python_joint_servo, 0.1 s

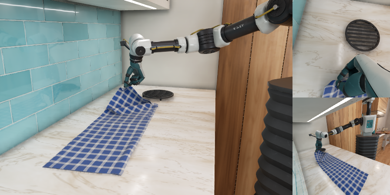R joints 5 69 68 53 -84 147, 329 -752 101, 55 -9 -83, -80 -34 -49, 0, tips 15 41 123, 16 55 124, 6 45 63, -10 43 56, -22 41 51. Torso joints 458. Camera 825 321 376, -47 -84 -27, -87 49 0
arm.servo_j([0.082, 1.212, 1.193, 0.916, -1.465, 2.574])
arm.gripper.move(0.000)
arm.move_thumb(0.015, 0.041, 0.123)
arm.move_index(0.016, 0.055, 0.124)
arm.move_middle(0.006, 0.045, 0.063)
arm.move_ring(-0.010, 0.043, 0.056)
arm.move_little(-0.022, 0.041, 0.051)
torso.move(0.458)

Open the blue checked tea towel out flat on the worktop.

arm.servo_j([0.048, 1.233, 1.079, 1.103, -1.285, 2.513])
arm.move_thumb(0.017, 0.056, 0.117)
arm.move_index(0.019, 0.039, 0.117)
arm.move_ring(-0.010, 0.043, 0.057)
arm.move_little(-0.021, 0.042, 0.052)
